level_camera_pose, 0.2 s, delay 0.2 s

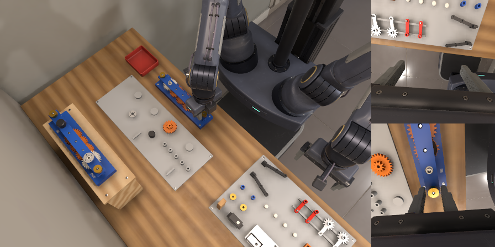R 20 921 446, 1 100 0, 80 0 60, 30. L 324 821 214, 0 100 0, -70 0 71, 110. Base. Camera 990, -4 91 41, 100 4 0
R505730362501600500580500560030 L581705304500600500430500571110 B500500500

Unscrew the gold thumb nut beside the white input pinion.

R505730362501600500579499561017
